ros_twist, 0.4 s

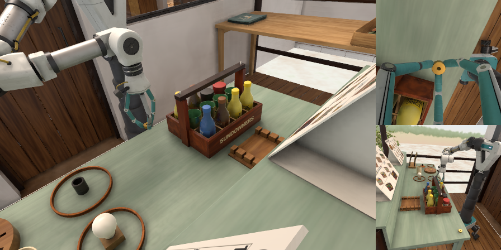R 337 -259 95, 1 0 -100, -86 52 -1, 21, tips 0 -17 198, 15 9 199, -14 8 199. Base. Camera 819 -732 566, -44 67 -60, 87 48 -9

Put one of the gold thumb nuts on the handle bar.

twist: {linear: {x: 0.074, y: -0.032, z: 0.132}, angular: {x: 0.01, y: 0.01, z: 0.72}}
gripper: {position: 0.007}
thumb: {thumb_x: 0.000, thumb_y: 0.000, thumb_z: 0.000}
index: {index_x: 0.000, index_y: 0.000, index_z: 0.000}
middle: {middle_x: 0.000, middle_y: 0.000, middle_z: 0.000}
cmd_vel: {linear: {x: 0.000, y: 0.000}, angular: {z: 0.000}}
